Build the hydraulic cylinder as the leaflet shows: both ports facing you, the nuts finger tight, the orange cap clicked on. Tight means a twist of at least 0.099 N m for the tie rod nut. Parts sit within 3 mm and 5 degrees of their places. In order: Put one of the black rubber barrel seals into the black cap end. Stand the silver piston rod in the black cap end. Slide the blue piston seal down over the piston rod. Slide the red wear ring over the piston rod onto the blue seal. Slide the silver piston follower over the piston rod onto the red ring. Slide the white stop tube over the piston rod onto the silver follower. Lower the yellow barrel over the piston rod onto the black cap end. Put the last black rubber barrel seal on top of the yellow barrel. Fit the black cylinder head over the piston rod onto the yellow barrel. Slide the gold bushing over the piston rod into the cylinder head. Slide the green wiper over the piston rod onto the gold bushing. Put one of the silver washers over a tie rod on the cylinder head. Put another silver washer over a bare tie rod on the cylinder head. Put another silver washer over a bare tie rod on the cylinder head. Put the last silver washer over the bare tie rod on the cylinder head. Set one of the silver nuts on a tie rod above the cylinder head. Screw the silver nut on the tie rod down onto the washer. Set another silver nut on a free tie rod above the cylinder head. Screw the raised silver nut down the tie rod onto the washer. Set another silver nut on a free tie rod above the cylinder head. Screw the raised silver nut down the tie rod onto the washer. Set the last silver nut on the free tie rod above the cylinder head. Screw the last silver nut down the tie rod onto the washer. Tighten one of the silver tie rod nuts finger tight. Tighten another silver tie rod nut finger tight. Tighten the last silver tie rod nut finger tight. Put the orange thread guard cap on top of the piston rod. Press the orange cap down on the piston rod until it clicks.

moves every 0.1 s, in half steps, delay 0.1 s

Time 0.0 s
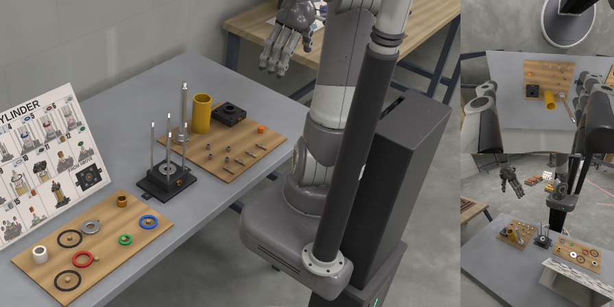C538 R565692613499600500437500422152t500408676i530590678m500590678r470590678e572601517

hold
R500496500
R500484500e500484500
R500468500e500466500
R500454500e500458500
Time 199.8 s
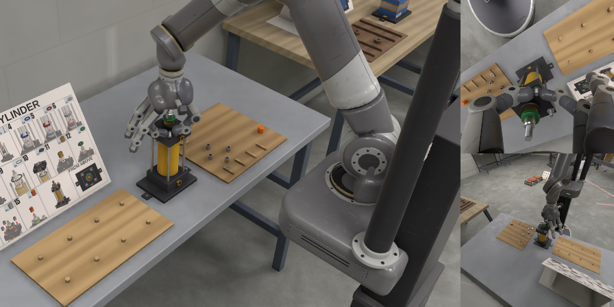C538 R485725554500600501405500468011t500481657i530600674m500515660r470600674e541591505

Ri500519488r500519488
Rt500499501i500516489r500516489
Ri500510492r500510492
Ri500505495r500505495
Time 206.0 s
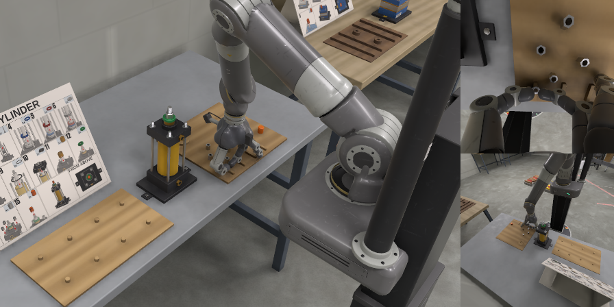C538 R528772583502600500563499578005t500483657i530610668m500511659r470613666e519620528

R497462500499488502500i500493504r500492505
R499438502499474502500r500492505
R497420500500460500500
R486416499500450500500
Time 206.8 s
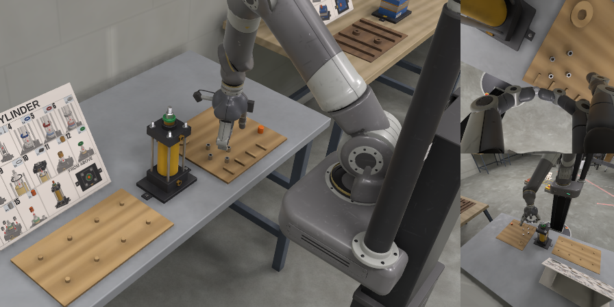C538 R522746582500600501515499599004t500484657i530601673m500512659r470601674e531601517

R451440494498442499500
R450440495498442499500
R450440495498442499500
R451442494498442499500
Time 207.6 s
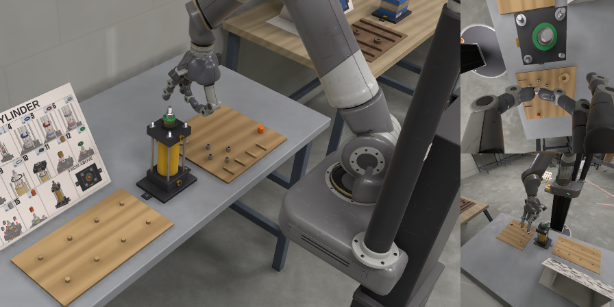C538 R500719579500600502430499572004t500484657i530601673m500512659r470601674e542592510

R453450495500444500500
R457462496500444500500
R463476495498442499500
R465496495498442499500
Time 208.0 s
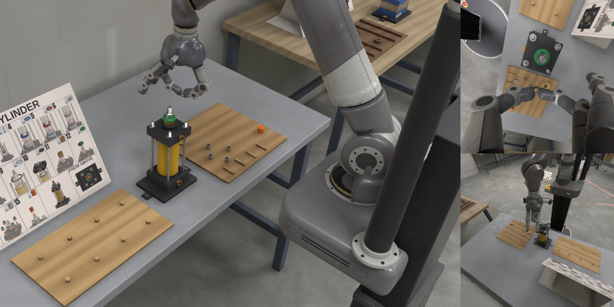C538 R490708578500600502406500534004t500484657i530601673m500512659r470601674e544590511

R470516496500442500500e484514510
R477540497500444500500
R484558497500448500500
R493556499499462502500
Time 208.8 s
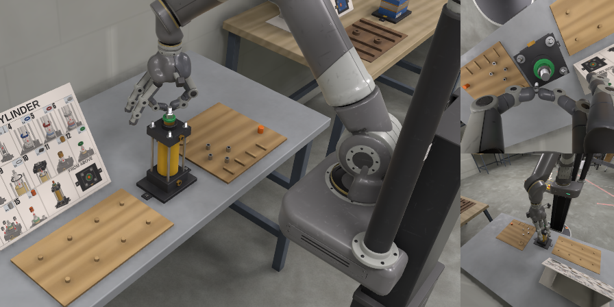C538 R482721577500600501405500468004t500484657i530601673m500512659r470601674e538596517

R500500500
hold
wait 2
R500502500
R498506499
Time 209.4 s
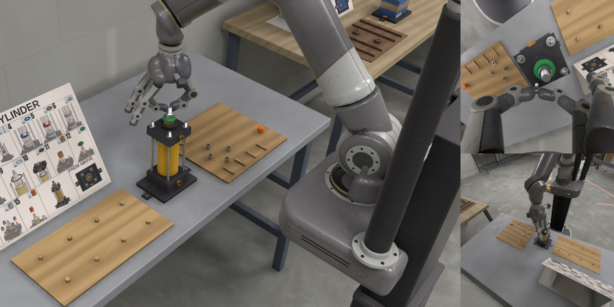C538 R482721577500600501405500467004t500484657i530601673m500512659r470601674e538596517

R498508499
R500508500
R500510500
R500510500
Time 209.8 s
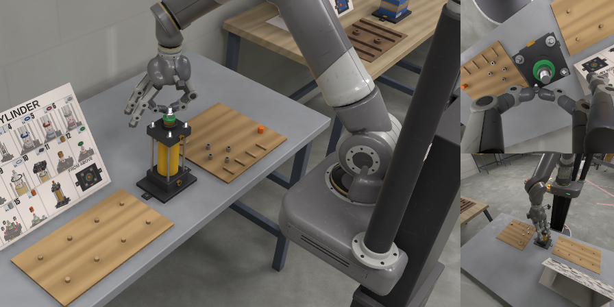C538 R482722577500600501405500467004t500484657i530601673m500512659r470601674e538597518

R500510500
R500508500
R500506500
R500504500
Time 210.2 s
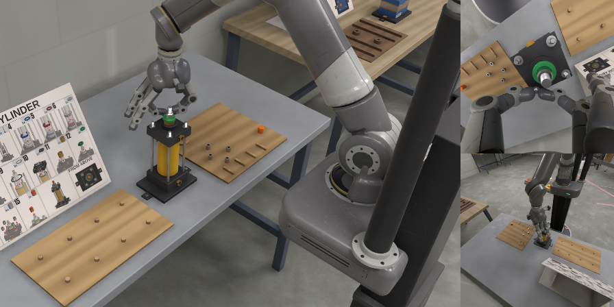C538 R482725577500600501405500467004t500484657i530601673m500512659r470601674e537598518

hold
hold
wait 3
Rt500501499m500498500
Rt500501500m500499500
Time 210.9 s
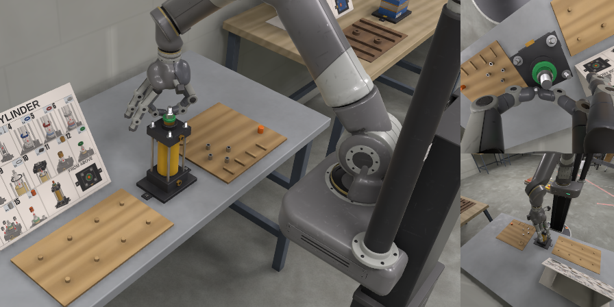C538 R482725577500600501405500467004t500484657i530601673m500512659r470601674e537598518

Rt500498500m500502500
Rt500497500m500503500
Rt500495500m500505500
Rt500494500i500507496m500506500r500507496
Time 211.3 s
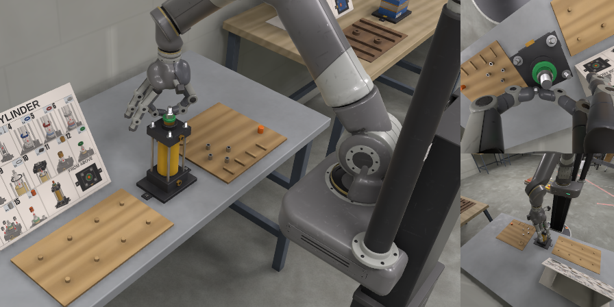C538 R482725577500600501405500467007t500483657i530601673m500513660r470601674e537598518

Rt500496500i500515491m500505500r500515490
Ri500518488m500504500r500516490
Ri500515489r500515489
Ri500509492r500510492
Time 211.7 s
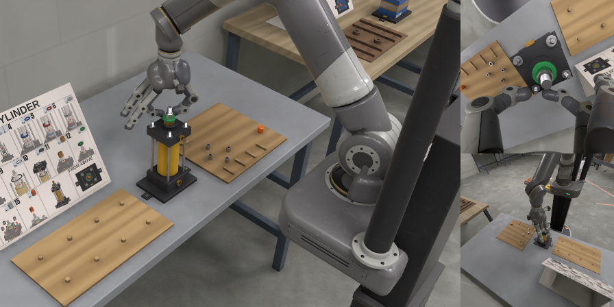C538 R482725577500600501405500467018t500478657i530614666m500519660r470614666e537598518

R500498500i500506495
R500494500r500503497
R500488500r500502498
R500484500
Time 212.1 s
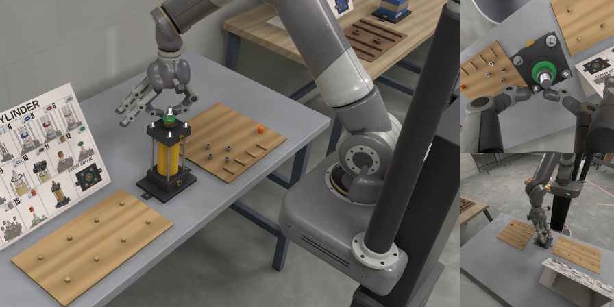C538 R482725577500600501405500467019t500477657i530624657m500520660r470623658e537598518

R500482500
R500480500
R500484500
hold
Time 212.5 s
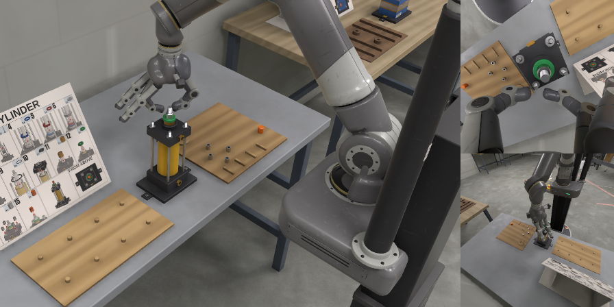C538 R482721577500600501405500467019t500477657i530624657m500520660r470624657e539596517

hold
R500500500
hold
Rt500498503m500503503
Rt500483515m500517514
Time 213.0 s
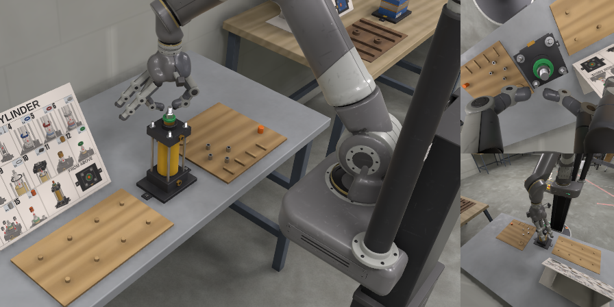C538 R482720577500600501405500467019t500477658i530624657m500520660r470624657e539596517

Rt500461521m500543520
Rt500444516m500557515
Rt500447505m500549504
Rt500468498m500529497
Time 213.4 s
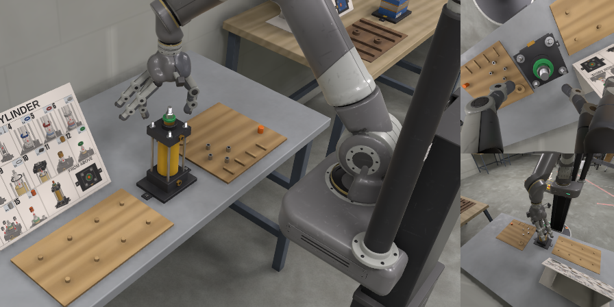C538 R482720577500600501405500467114t500433680i530624657m500571682r470624657e539596517

Rt500483496
hold
hold
R511486509500498500500t500501500m500497501
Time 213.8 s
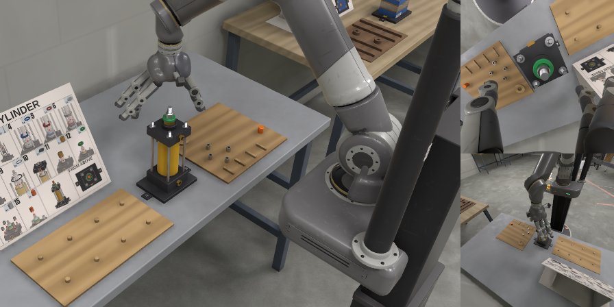C538 R482720577500600501405500467152t500408676i530624657m500590678r470624657e539596517

R524472522500494500500t500504501i500495504m500493502r500495505
R546470542500488500500t500507500i500500499m500495500r500501500
R564476557499484502500t500510499i500501499m500494499
R571480568499482502500t500509499m500492499
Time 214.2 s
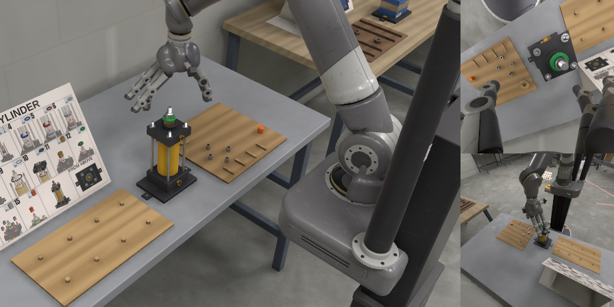C538 R489714583499600501408500461146t500414677i530622659m500583679r470623658e543594519

R574482570500480500500t500508499m500490499
R573494569500480500500t500507499m500489499e520502532
R567514564499478502500t500506499m500489499e512508536
R553542553500478500500t500506500m500488500e504518542
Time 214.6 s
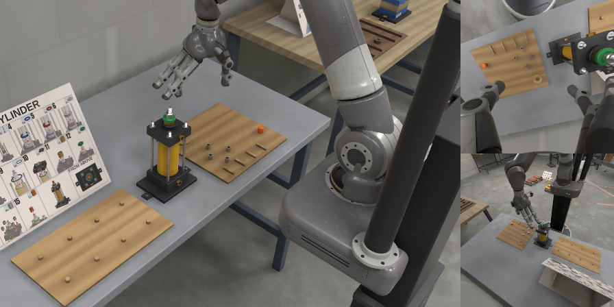C538 R506712599498600500415499447122t500424676i530624657m500570678r470623658e550592525

R538566539500480500500t500507499m500487500
R521586519500480500500t500508500m500487501
R508600506500482500500t500508500m500488500
R502606501502482501500t500509500m500488500
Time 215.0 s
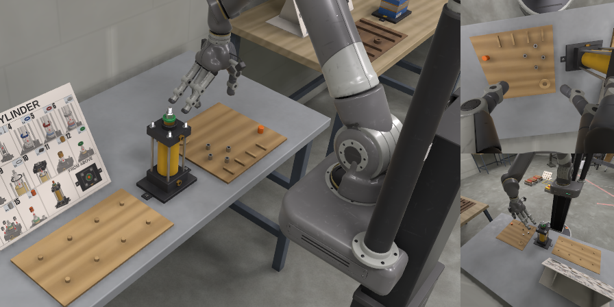C538 R513728606498600499425498433099t500432676i530624657m500555678r470623658e550598536

R500606500502484501500t500509500m500488500
R500602500502484501500t500510500m500488500
R498594499500484503500t500510500m500488500e479550539
R500572500500488503500t500510500m500488500e485540529
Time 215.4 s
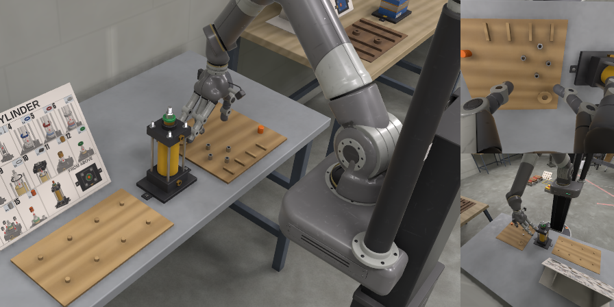C538 R513752606498600498435497424075t500442676i530624657m500541678r470623658e545609546

R498548499502494501500t500509500m500488500e492528519
R498526499502498501500t500511500m500489500
R501510498t500512500m500495500
R501502498t500512500m500496500
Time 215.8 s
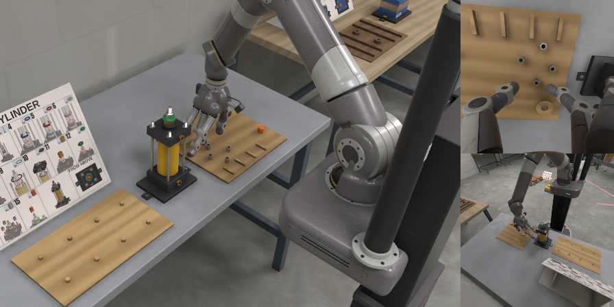C538 R513761606497600498438497421050t500453676i530624657m500527678r470623658e543616551

R500500500500500500500t500512500
Rt500513500m500498500
Rt500509500
Rt500502499i500498502m500494498r500500499
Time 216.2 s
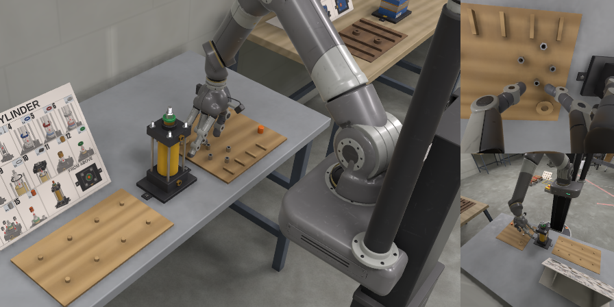C538 R513761606497600498438497421033t500468676i530624657m500524678r470623658e543616551

Rt500503500i500501500m500499500r500501498
Rt500503499i500500501m500498499r500502498
Rt500506499i500496503m500495499r500501499
R500500500500498500500t500501500i500500499m500501500r500505496
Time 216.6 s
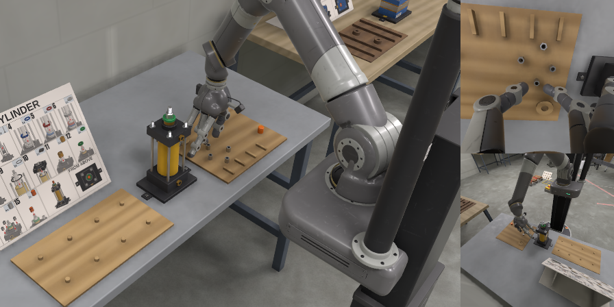C538 R513761606497600498438497421026t500471676i530624658m500521677r470620661e543616551

R498508499500488500500t500502499i500501500m500498499r500504497
R497518500500478500500t500501500i500503498m500504501r500505496
R497528500500478500500r500503497
R497530500500484500500t500501501
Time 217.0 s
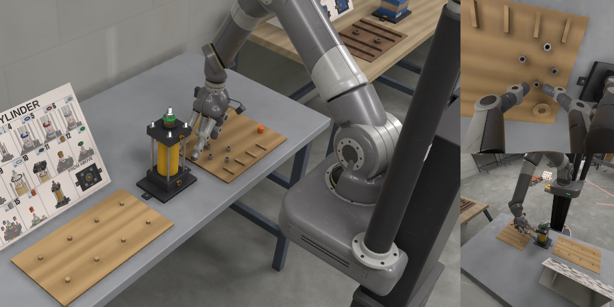C538 R513764606498600498448497415024t500474675i530625657m500521677r470624658e543617553

R499524502r500502498
R500516500
R501508498r500504496
hold
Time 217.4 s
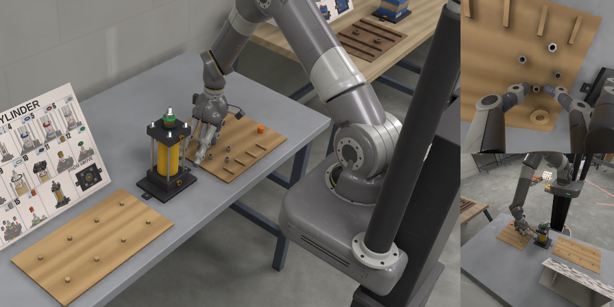C538 R512769606498600498452497412025t500474676i530625657m500523678r470622659e542621555

hold
Rt500504500m500497500r500503498
Rt500505500m500496500
Rt500505500m500496500
Rt500505500m500496500
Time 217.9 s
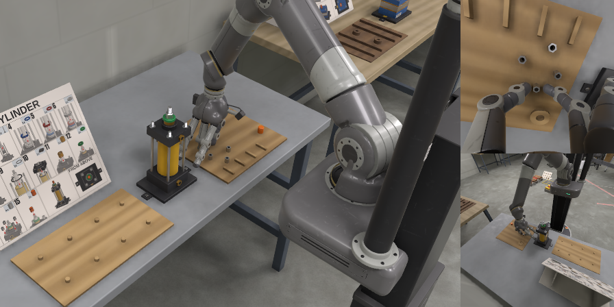C538 R513769606498600498452497413020t500477676i530625657m500521678r470623658e543621555

Rt500505500m500496500
Rt500505500m500496500
Rt500505500m500496500
Rt500501499m500498499
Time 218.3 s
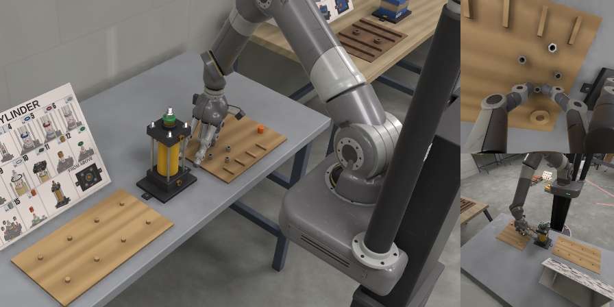C538 R513769606498600498452497413011t500482676i530625657m500517678r470624657e543621555

Rt500504498i500498502m500493497r500497503
Rt500508497i500494505m500487495r500493506
Rt500509496i500491508m500486494r500493506
R500500500t500509496i500492507r500492506
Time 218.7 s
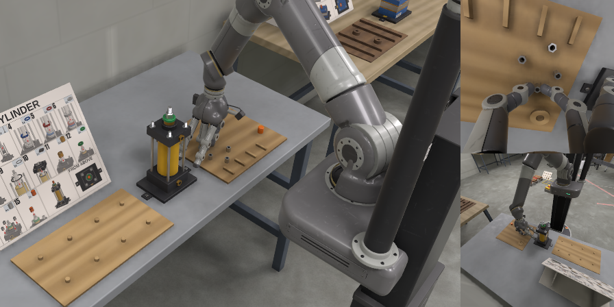C538 R512769606498600498452497413008t500483676i530622659m500515677r470622659e543621555

Ri500492506r500492506
Ri500492505m500486495r500492506
Rr500492505
R500496500i500499500r500492505
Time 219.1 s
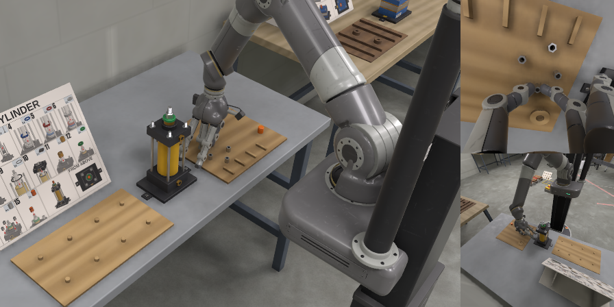C538 R512769606498600498452497413007t500484675i530609670m500515677r470612667e543621555

R500480500r500492505
R500458500r500492505
R500432500
R501414498
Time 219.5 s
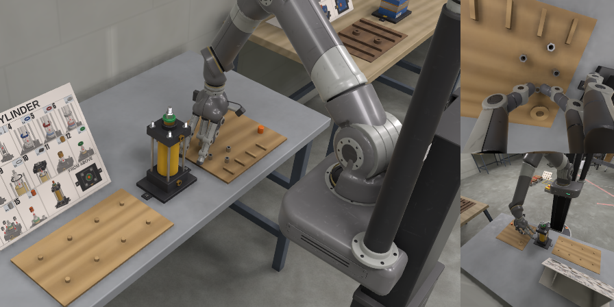C538 R512764606498600498452497412007t500484675i530602674m500515678r470602673e544618553

R501404498e517446460
R500400500
R499398502
R500398500
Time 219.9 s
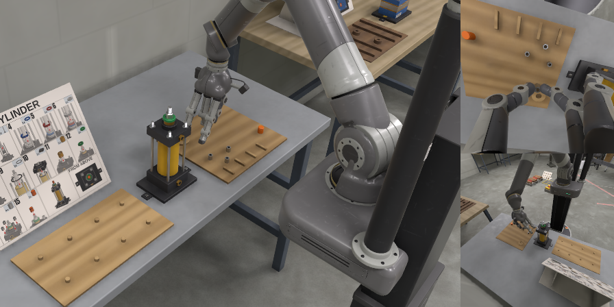C538 R513744606497600498452497412007t500484675i530602674m500515678r470599675e548606545

R498396499
R495398493
R488404477
R479414460498504499500
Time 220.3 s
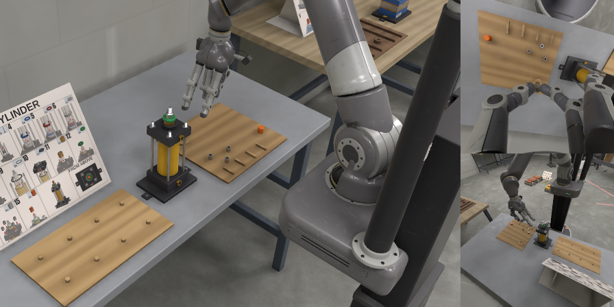C538 R512720605497600498452497412007t500484675i530602674m500515678r470599675e555596536

R468432438498506499500
R459452423498508499500
R453470415498508499500
R452482410498508499500
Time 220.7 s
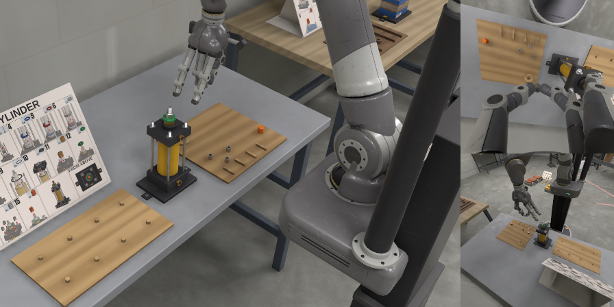C538 R505705593497600498448497415007t500484675i530602674m500515678r470599675e558588524

R452488410500508500500
R452492410500508500500e496488458
R452500410498508499500e490492461
R452510413498508499500
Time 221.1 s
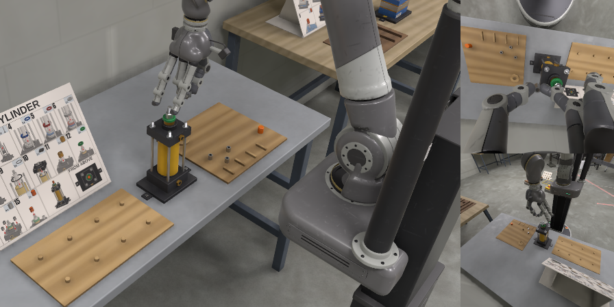C538 R495702572497600499443497418007t500484675i530602674m500515678r470599675e559585514

R460534429497506500500
R472556446499504502500
R483556471
R494542488
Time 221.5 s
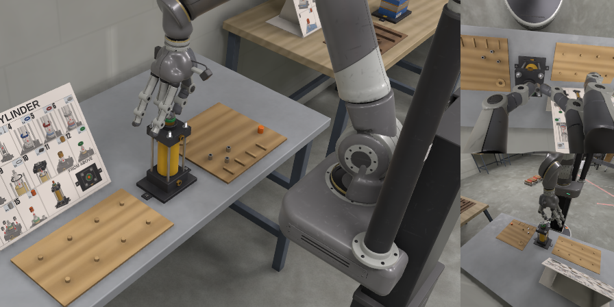C538 R486709556498600498439497421007t500484675i530602674m500515678r470599675e554585510

R500524497
R500508500
R500502500
hold
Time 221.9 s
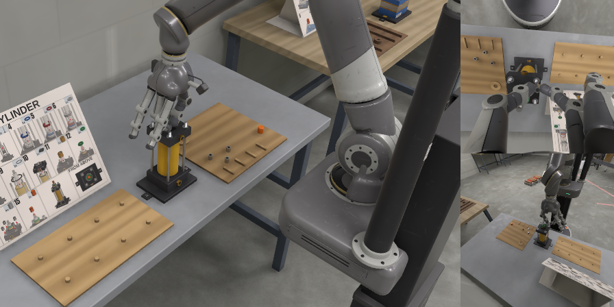C538 R485715555497600498439497421007t500484675i530602674m500515678r470599675e552587511

hold
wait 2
R503504500499500502500
R504508501496500502500
R504508501496500502500
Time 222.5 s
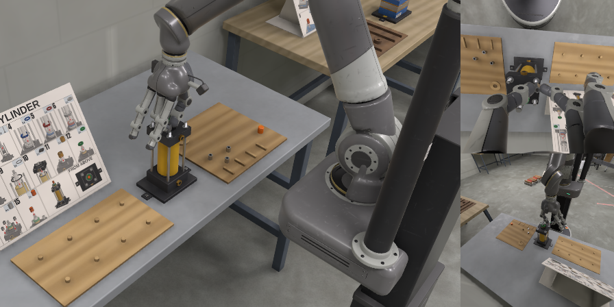C538 R485716555497600498439496421007t500484675i530602674m500515678r470599675e552587512

R504510501497500503500
R503510500
R500510500
R500510500
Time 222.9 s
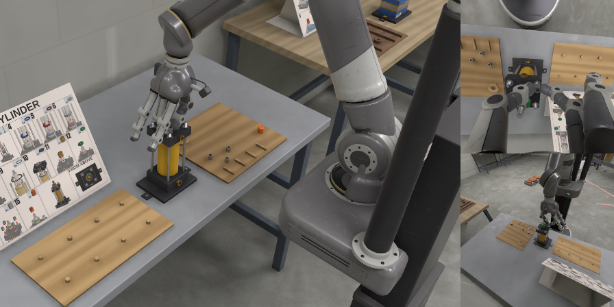C538 R486718555495600496439494421007t500484675i530602674m500515678r470599675e552587513

R500508500t500508498i500506496m500485494
R500504500
hold
hold
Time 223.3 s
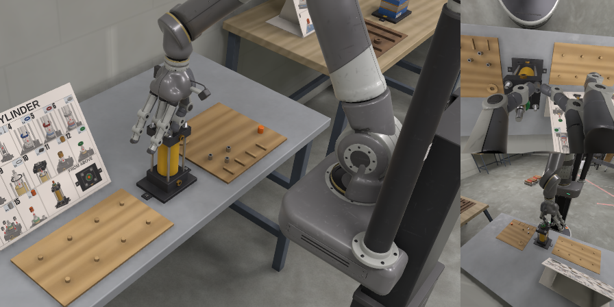C538 R486719555495600496439494421007t500484676i530603674m500515678r470599675e551588514

R498502499505508494500t500509496m500484493
R497502497510522490500t500510496m500483493
R497502497508552493500m500483492
R497502500503584497500
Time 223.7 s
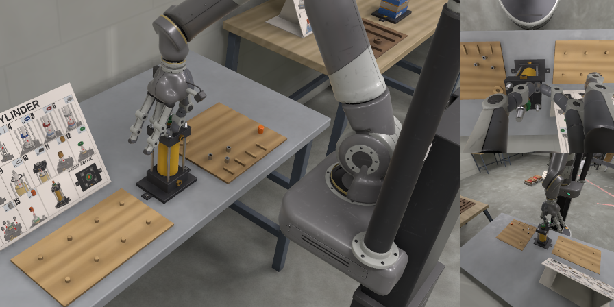C538 R485719554499600501428500430007t500484676i530603674m500514677r470599675e549588512

R499502502500598500500
R499502502500598500500
R500502503500598500500
R500502503500598500500e482506475
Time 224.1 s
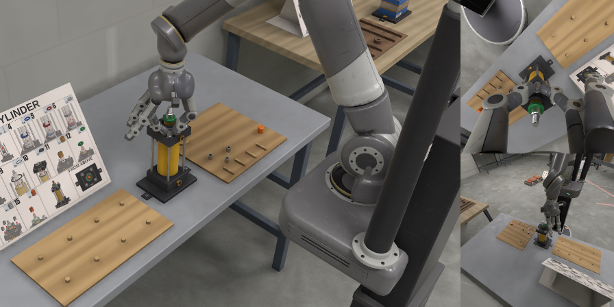C538 R485720554500600501400500497007t500484676i530603673m500514677r470599675e546589508

R502502504500600500500
R502502504500594500500t500508497i500504498m500488495
R502502504500558500500t500503499i500502499m500496499
Rt500499500i500499500m500501500
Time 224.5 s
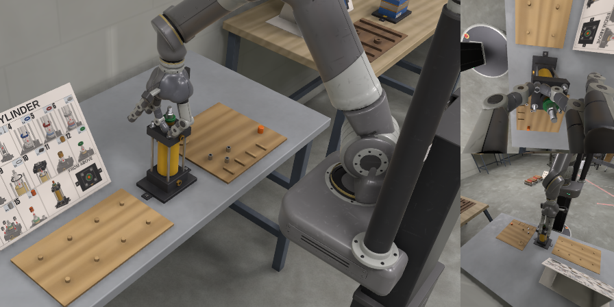C538 R484720554500600500423500563007t500483676i530604673m500514677r470599675e543590503

Rt500498500i500498501m500502500
Rt500497500m500503500
Rt500497500
R500500500500500500500t500497500i500503498r500503498
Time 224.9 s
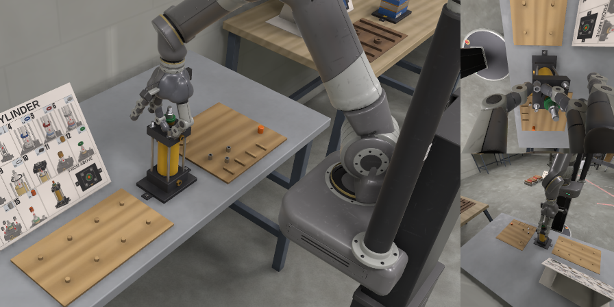C538 R485720555501600501425500566013t500480676i530603673m500517677r470599675e542590502

Ri500506496r500508495
Ri500514491m500501501r500515491
Ri500514490m500502501r500516489
Ri500513490r500513490
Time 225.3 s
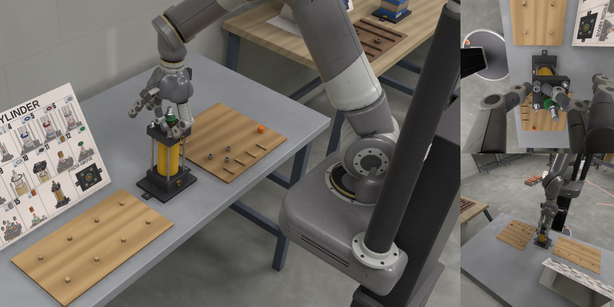C538 R485720555501600501425500566017t500478676i530612667m500519678r470611668e542590502

Ri500509493m500501500r500505496
Ri500506495r500506495
Rr500506495
Rr500505496
R501500498500492500500i500501499r500505496
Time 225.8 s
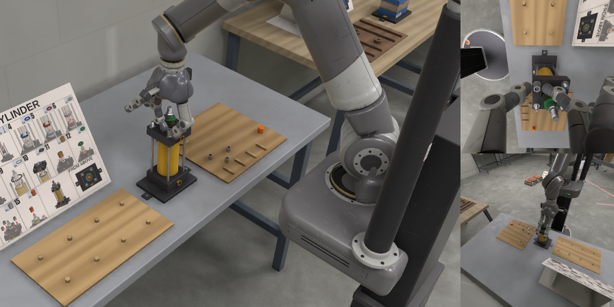C538 R485720555501600501425500566018t500478676i530624658m500520678r470617664e542590502

R500500497500454500500r500505496
R498500499500414500500r500505496
R500498500500398500500
R502498501500396500500
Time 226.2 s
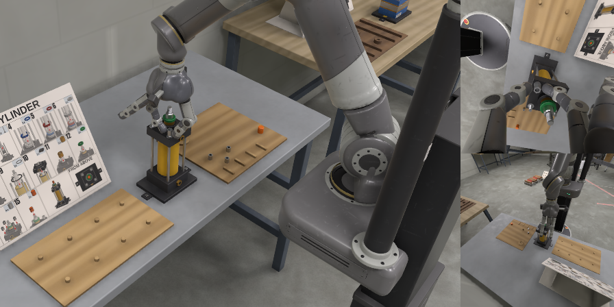C538 R485720554500600501406500535018t500478676i530623658m500520678r470622659e544589505

R501500498500396500500i500502498
R501500498500396500500t500505500m500496500
R500500500500396500500t500506500m500495500e509498515
R500500500500412500500t500506500i500502498m500495500
